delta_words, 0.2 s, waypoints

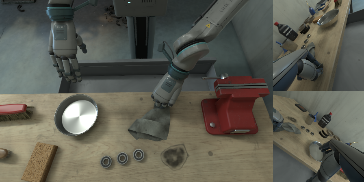R -193 393 289, 0 100 0, -3 0 -100, 93, tips 15 -10 122, 21 103 119, 4 105 123, -13 105 119, -28 101 98. L 69 523 219, 6 100 7, 61 -9 79, 0, tips 18 -46 121, 17 -60 122, 6 -37 84, -8 -30 72, -17 -30 63. Camera 1438, -3 90 43, 100 4 0

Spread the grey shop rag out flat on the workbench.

R right 0 tipaway 0 L right 1 down 4 tipaway 0t501478488i502517494m500502497r500501496l501501497
